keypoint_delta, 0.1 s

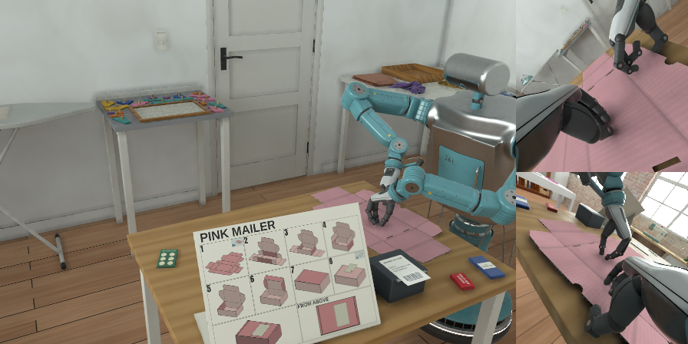R 495 792 1497, 9 96 -25, -66 -13 -74, 28, tips 17 17 107, 16 76 107, 6 43 74. L 420 783 1365, -1 100 0, 65 1 -76, 8, tips 15 -36 125, 21 -59 126, 4 -58 125. Base. Camera 801, 1 41 91, 100 -1 0

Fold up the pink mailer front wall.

R507487489471505511472505523t498501499i499500501m500500500 L501512499505499498499499504t505504501i501500500m500499500 B500500500
